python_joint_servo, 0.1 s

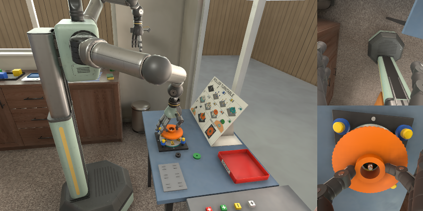R joints 89 56 -111 109 -70 -7 -38, 461 -311 92, -1 -1 -100, -100 1 1, 41, tips 0 -31 144, 23 84 143, 0 29 146, -23 79 145. L joints 152 47 -129 123 -79 38 -115, 421 269 415, 0 0 -100, 0 -100 0, 126, tips 0 76 145, 23 -74 147, 0 -74 147, -23 -74 147. Torso joints 803. Base. Camera 91 -1064 696, 31 82 -48, 94 -34 4
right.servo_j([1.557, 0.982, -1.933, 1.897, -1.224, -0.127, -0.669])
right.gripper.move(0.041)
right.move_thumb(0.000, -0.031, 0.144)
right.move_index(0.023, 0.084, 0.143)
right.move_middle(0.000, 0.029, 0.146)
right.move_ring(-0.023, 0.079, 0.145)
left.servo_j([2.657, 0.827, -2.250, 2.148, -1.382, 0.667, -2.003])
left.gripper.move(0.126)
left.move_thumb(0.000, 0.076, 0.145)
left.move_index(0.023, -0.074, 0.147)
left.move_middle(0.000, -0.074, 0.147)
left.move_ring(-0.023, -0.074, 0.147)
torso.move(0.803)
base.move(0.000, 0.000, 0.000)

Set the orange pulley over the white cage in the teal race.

right.servo_j([1.547, 0.981, -1.936, 1.890, -1.214, -0.134, -0.675])
right.gripper.move(0.027)
right.move_thumb(0.000, -0.011, 0.138)
right.move_index(0.023, 0.089, 0.140)
right.move_middle(0.000, 0.000, 0.136)
